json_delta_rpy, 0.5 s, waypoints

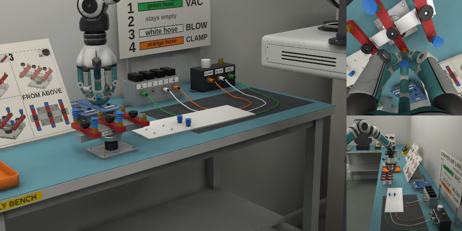R 535 440 1016, 0 0 -100, 100 3 0, 12, tips 0 -14 146, 13 -4 147, 8 11 146, -8 12 147, -13 -4 147. Camera -722 1301 1399, 71 -64 -28, -67 -74 -3

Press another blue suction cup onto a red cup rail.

{"arm": {"position": {"x": -0.1, "y": -0.5, "z": -21.1}, "rotation": {"roll": 0.9, "pitch": -0.3, "yaw": 0.5}, "grip": 0.00, "thumb": {"thumb_x": 0.0, "thumb_y": 14.9, "thumb_z": -8.3}, "index": {"index_x": -22.0, "index_y": 5.2, "index_z": -14.0}, "middle": {"middle_x": -12.1, "middle_y": -16.3, "middle_z": -12.7}, "ring": {"ring_x": 13.6, "ring_y": -17.5, "ring_z": -14.1}, "little": {"little_x": 19.4, "little_y": 6.2, "little_z": -12.9}}}
